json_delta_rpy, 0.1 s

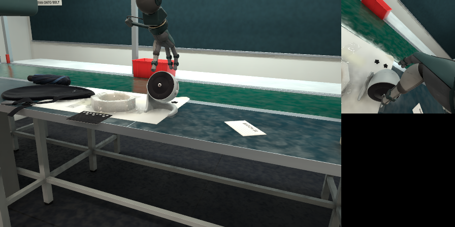R 179 670 157, -1 -3 -100, 20 98 -3, 96, tips 15 -12 123, 21 106 124, 4 106 125. Camera 557 -198 280, -35 89 -30, 93 38 3

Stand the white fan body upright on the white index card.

{"arm": {"position": {"x": -0.6, "y": -0.7, "z": -3.9}}}
